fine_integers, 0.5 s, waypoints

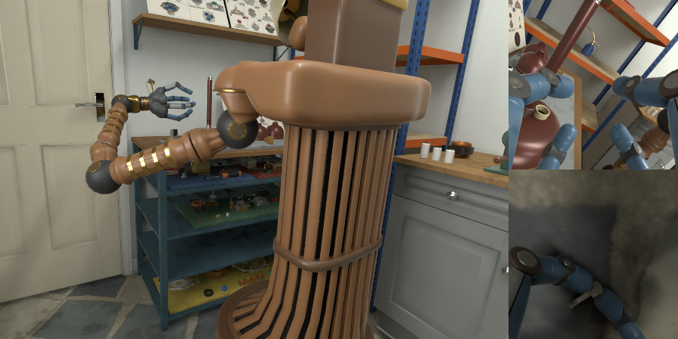R 342 -434 2, 0 0 -100, 99 11 0, 11, tips 0 -15 162, 135 0 166, 0 16 162, -136 0 166. L 634 140 1068, -12 -99 8, -17 10 98, 62, tips 0 41 179, 40 0 179, 0 -41 179, -40 0 179. Base. Camera -690 767 1123, 77 -59 -24, -60 -80 6
34227,-43393,180,20958,23395,-1,1079,0,-1481,16232,13473,12,16553,37,1557,16249,-13602,-20,16573,63402,13974,106822,14774,-2232,436,6235,0,4113,17923,4042,-23,17894,23,-4082,17881,-4043,9,17898,0,0,0

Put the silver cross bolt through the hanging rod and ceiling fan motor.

34173,-43315,1135,20966,23407,19,0,0,-1273,16039,12396,25,17248,31,1121,15989,-12308,-6,17377,63410,13964,106818,14780,-2230,434,6268,0,4113,17927,4032,-16,17899,29,-4073,17885,-4075,5,17910,6,7,2
